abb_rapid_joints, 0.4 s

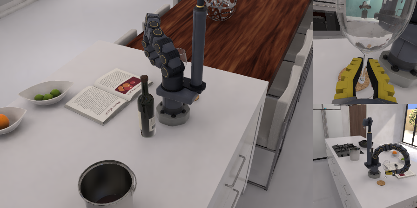R joints 116 25 17 23 -40 34 -1, -178 -59 117, 35 93 -7, 94 -35 0, 3. Camera 1145 570 1088, -68 -39 -62, -48 88 -3
MoveAbsJ [115.8,24.5,17.3,22.8,-40.0,33.7,-1.0], vmax, fine, tool0;
g_MoveTo 3.0;

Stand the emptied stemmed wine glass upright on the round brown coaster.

MoveAbsJ [124.8,24.8,18.5,24.6,-48.3,32.0,3.7], vmax, fine, tool0;
g_MoveTo 0.4;
